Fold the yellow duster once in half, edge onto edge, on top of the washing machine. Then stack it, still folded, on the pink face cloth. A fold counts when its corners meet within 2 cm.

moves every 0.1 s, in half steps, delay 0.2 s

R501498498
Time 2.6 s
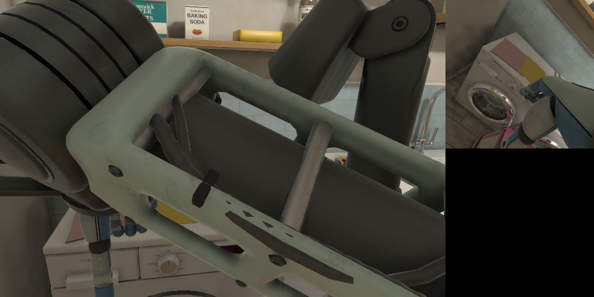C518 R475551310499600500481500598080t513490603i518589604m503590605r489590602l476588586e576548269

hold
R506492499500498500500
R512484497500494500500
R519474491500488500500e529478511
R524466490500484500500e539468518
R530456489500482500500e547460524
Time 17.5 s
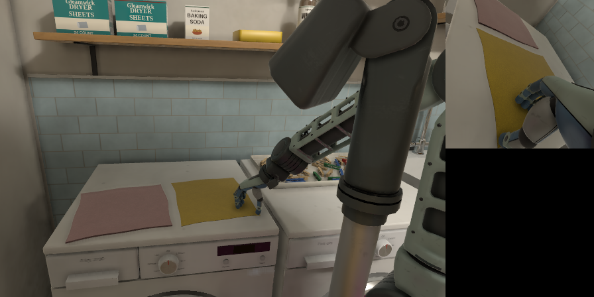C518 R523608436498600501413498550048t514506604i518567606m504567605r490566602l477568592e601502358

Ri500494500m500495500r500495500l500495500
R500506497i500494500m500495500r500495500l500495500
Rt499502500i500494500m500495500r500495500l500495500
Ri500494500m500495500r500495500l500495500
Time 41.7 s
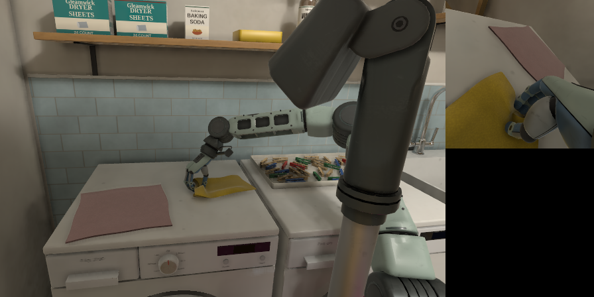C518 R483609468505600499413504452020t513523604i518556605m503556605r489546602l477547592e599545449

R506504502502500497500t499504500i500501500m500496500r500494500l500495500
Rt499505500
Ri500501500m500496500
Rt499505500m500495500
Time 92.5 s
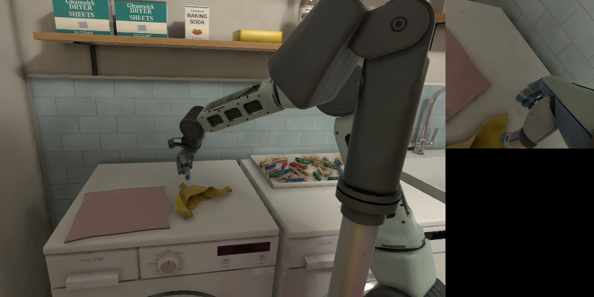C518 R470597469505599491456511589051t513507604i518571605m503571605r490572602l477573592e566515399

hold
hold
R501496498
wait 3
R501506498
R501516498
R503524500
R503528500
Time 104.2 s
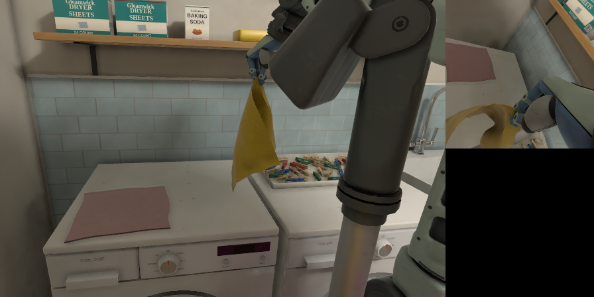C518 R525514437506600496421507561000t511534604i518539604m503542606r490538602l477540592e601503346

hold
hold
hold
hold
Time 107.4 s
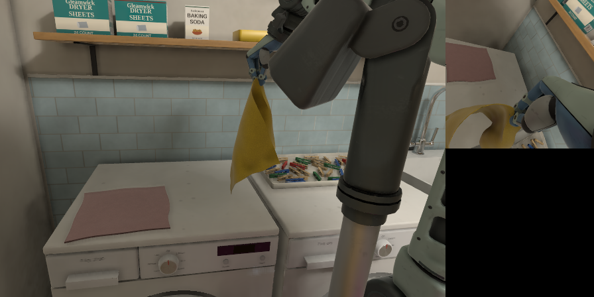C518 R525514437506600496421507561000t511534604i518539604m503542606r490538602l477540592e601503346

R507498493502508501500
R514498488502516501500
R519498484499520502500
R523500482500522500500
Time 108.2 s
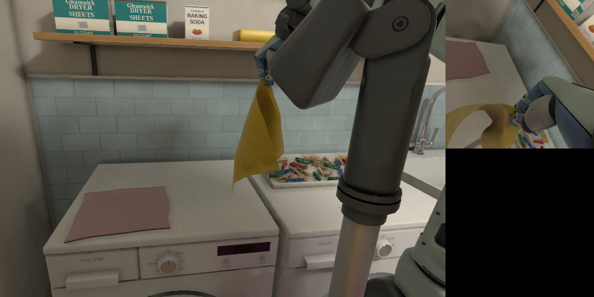C518 R531515432504600494436507577000t512534604i518539605m503542606r490538602l477540592e602505335

R535504476501528498500
R531506478501526498500e488512455
R524508480500524500500
R518508486500520500500
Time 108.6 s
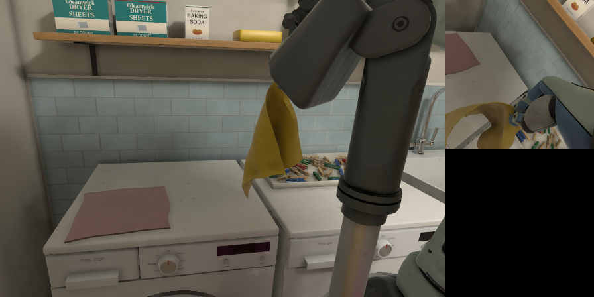C518 R540516426503600494456507590000t513534604i518540605m503541606r490538602l477540592e602507324

R511508491500512500500
R506506495
R500506500
R493506503
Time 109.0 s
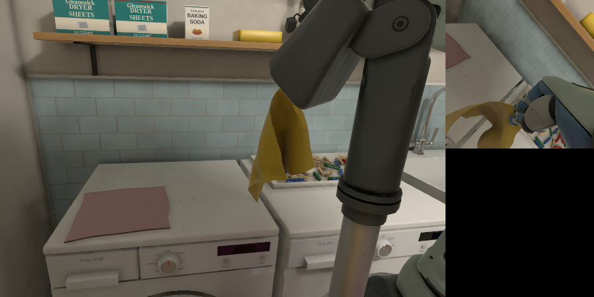C518 R542518424502600493465507593000t513534604i518540605m503541606r490538602l477540592e601509319

R487508508503498500500
R483512513
R478516516502498501500
R473520520502498501500
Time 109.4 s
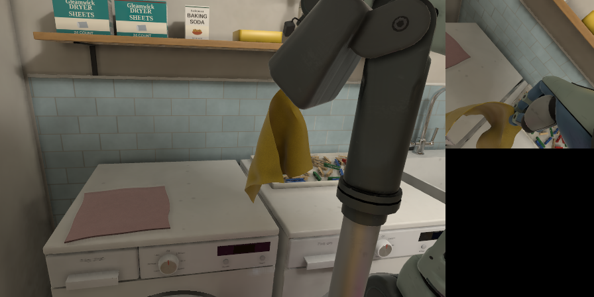C518 R541520426502600494464506593000t513534604i518540605m503541606r490538602l477540592e600508321

R468524524503496500500
R464530526504496501500
R463532527
R463532527502498501500
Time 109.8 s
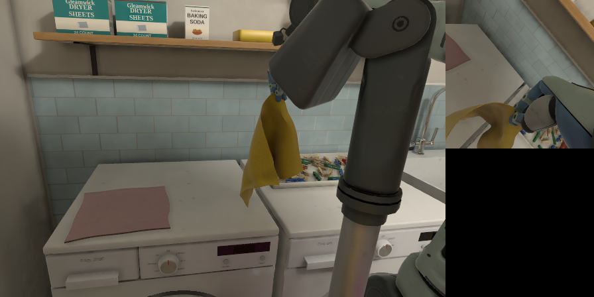C518 R533526432502600496461504592000t513534604i518540605m503541606r490538602l477540592e599507326

R463532527503496502500
R463532527503496502500
R463532527502496501500
R463534527502498501500
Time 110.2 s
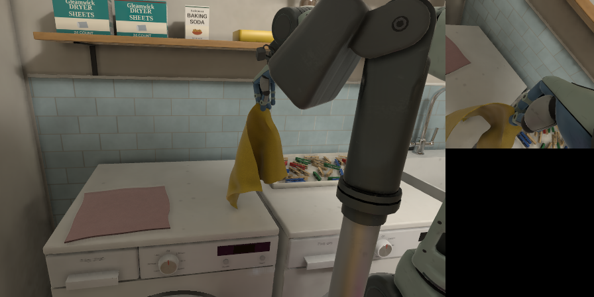C518 R526532437501600497459503591000t513534604i518540605m503541606r490538602l477540592e598505333

R464534526503498502500
R465534529503496502500
R468530524504496501500
R473528520
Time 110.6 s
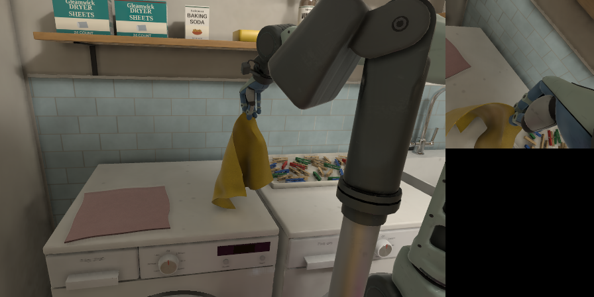C518 R518540444500600499457501590000t513534604i518540605m503541606r490538602l477540592e596503342

R478524516
R481522513
R486516509502498501500
R490510507
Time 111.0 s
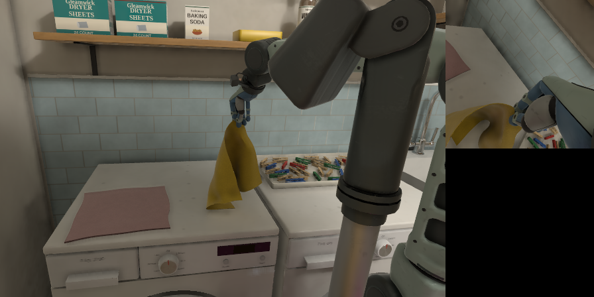C518 R512547449501600500456500590000t513534604i518540605m503541606r490538602l477540592e595503349

hold
hold
hold
hold
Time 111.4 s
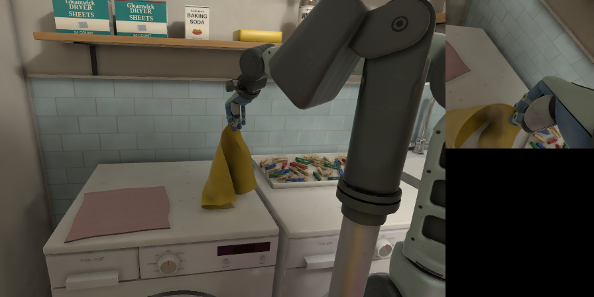C518 R510549450500600500455500589000t513534604i518540605m503541606r490538602l477540592e595502351

hold
hold
hold
hold
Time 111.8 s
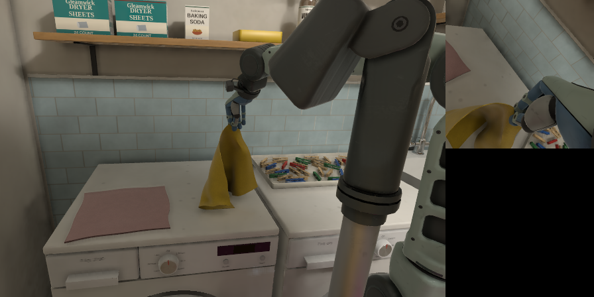C518 R510549450500600500455500589000t513534604i518540605m503541606r490538602l477540592e595502351

hold
hold
hold
hold
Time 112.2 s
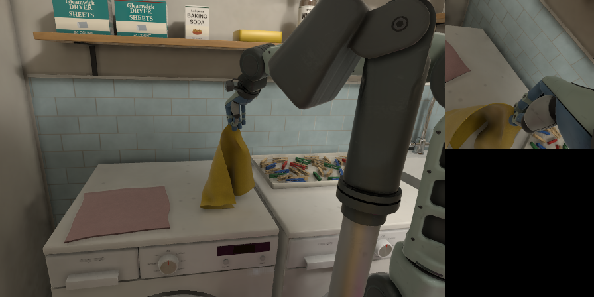C518 R510549450500600500455500589000t513534604i518540605m503541606r490538602l477540592e595502351

hold
hold
hold
hold
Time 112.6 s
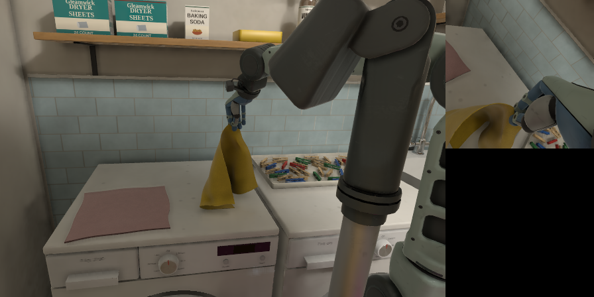C518 R510549450500600500455500589000t513534604i518540605m503541606r490538602l477540592e595502351

hold
hold
hold
hold
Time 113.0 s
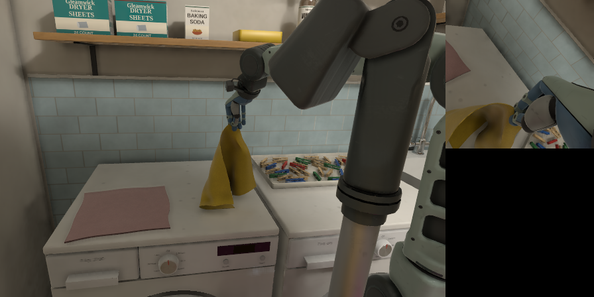C518 R510549450500600500455500589000t513534604i518540605m503541606r490538602l477540592e595502351

hold
hold
hold
hold
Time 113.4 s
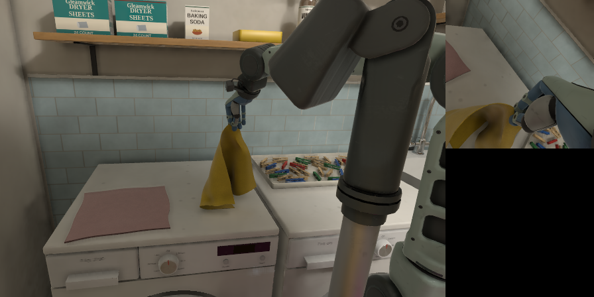C518 R510549450500600500455500589000t513534604i518540605m503541606r490538602l477540592e595502351

hold
hold
hold
R490498503502498501500
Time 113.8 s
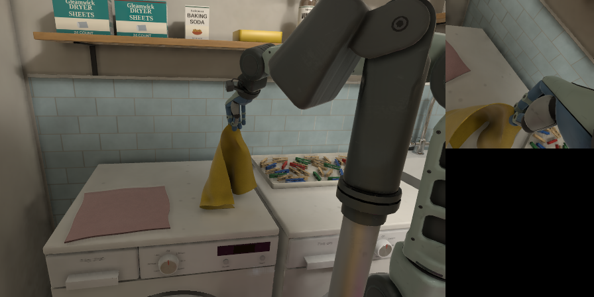C518 R510549450500600500455500589000t513534604i518540605m503541606r490538602l477540592e595502351

R480498510503496502500
R471498516503496502500
R463498520503496502500
R455496524505494504500
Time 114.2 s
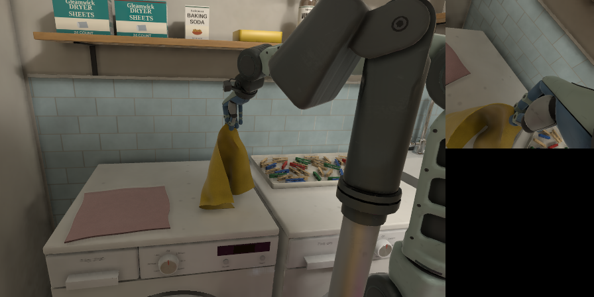C518 R506549452499600502453498588000t512534604i518540605m503541606r490538602l477540592e594502355

R450498528505494504500
R448506531505494504500
R447516536506494505500
R450530538506494505500
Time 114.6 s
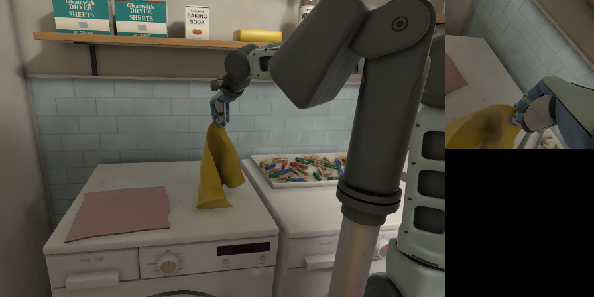C518 R495549459497600504449495586000t512534604i518540605m503541606r490538602l477540592e592503369

R456540537505492504500
R460546538505492504500
R461548536506494505500
R463548535506494505500
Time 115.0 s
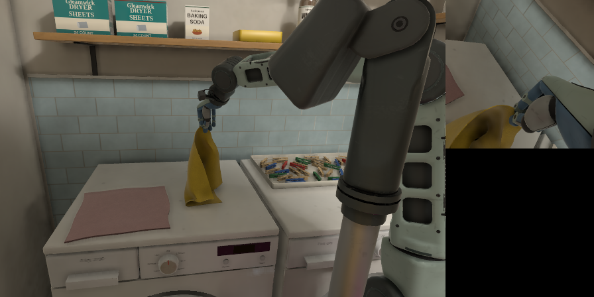C518 R485558468494600508445491583000t512534604i518539605m503541606r490538602l477540592e589505383

R464550533504492505500
R464552536504492505500
R464552536506494505500
R464552533506494505500
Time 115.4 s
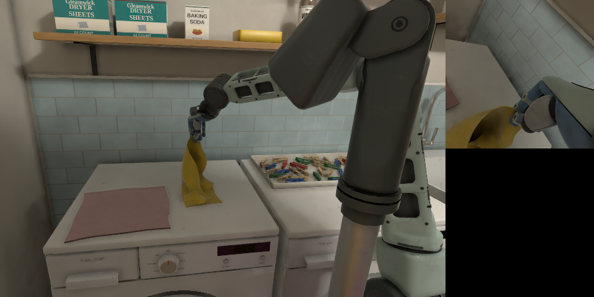C518 R476569477491599510441486580000t512534604i518539604m503541606r490538602l477540592e584509395

R464552533505494504500
R465552534505494504500
R465552531506492505500
R467554533506492505500
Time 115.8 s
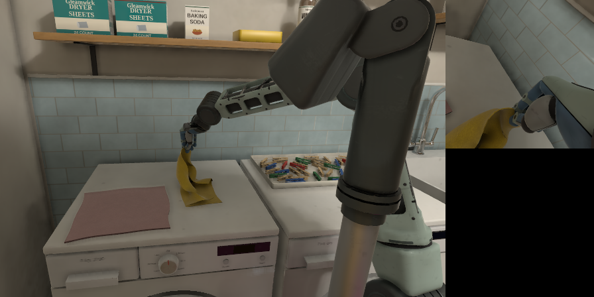C518 R467583486488598514437481576000t512533604i518539604m503541606r490538602l477540592e578514405

R467552533505494504500e471530543
R467552533505494504500
R469550532505494504500
R470544528
